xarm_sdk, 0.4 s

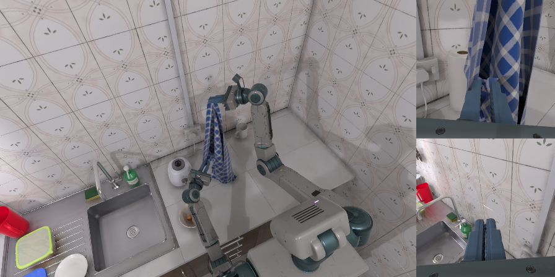R 739 -17 1514, 63 71 -33, 75 -67 -1, 2. L 677 69 1146, 70 -71 -8, -71 -70 -2, 11. Camera -10 277 2236, 60 -20 -77, -41 -91 -8
right.set_servo_cartesian([739.1, -17.5, 1514.5, -178.2, -70.7, 46.6])
right.set_gripper_position(17)
left.set_servo_cartesian([677.4, 69.0, 1146.0, -169.2, -85.2, -56.0])
left.set_gripper_position(83)

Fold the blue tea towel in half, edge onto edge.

right.set_servo_cartesian([738.4, -19.7, 1520.5, -179.6, -71.9, 47.5])
right.set_gripper_position(13)
left.set_servo_cartesian([676.5, 70.7, 1137.2, -179.2, -84.1, -45.8])
left.set_gripper_position(42)
